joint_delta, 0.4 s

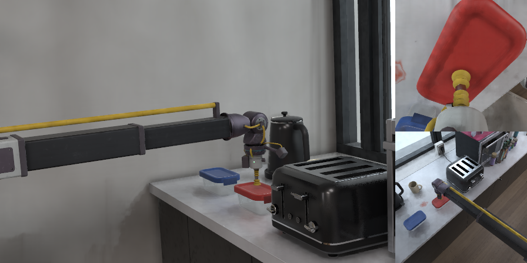R joints -50 90 301 259 0 -90 50, 721 795 79, 0 0 -100, 0 -100 0, 0. Torso joints 680. Camera 1256 -1017 556, -37 92 -16, 93 36 -6

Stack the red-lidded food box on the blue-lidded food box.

R500494500500500506500500
